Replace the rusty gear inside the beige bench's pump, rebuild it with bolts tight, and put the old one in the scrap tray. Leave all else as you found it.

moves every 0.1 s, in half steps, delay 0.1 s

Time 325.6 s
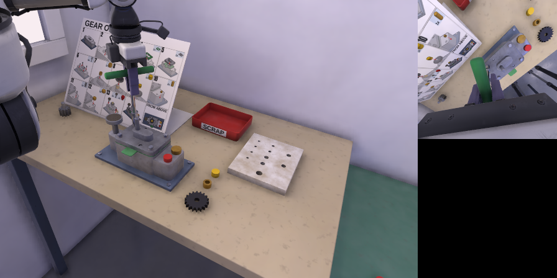C535 R458582414503600500553499415016e375533377

R503504501500494500500
R502506499500500500500
R502504499500506500500
R502500499500508500500
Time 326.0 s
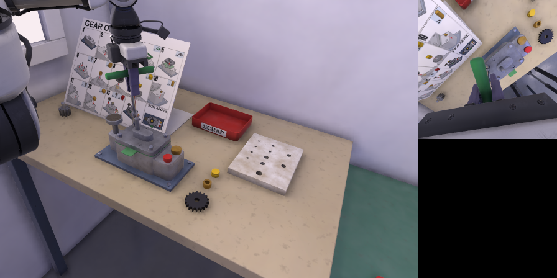C535 R458583415503600500555499416016e375533378

R500500500
R500504500
R500504500
R499504498502500499500
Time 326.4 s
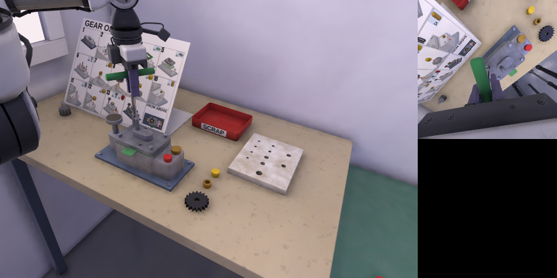C535 R458583415502600500552499415016e375533378

R499504498
R500506500
R501506502
R501508502
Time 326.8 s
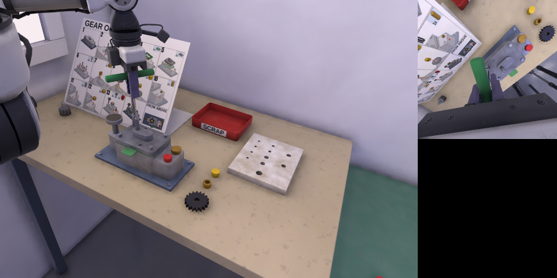C535 R458584414503600501552499415016e374534377

hold
R500506500
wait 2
R501504502498500501500
R500500500500500500500
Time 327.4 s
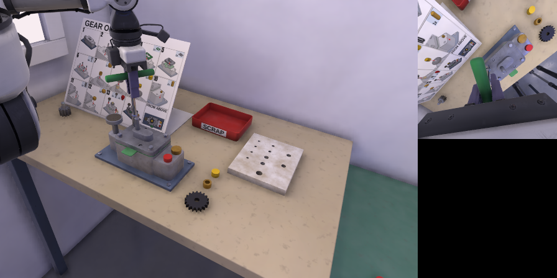C535 R458584414503600501552499415016e375534377

hold
hold
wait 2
R500500500500498500500
R500502500500494500500
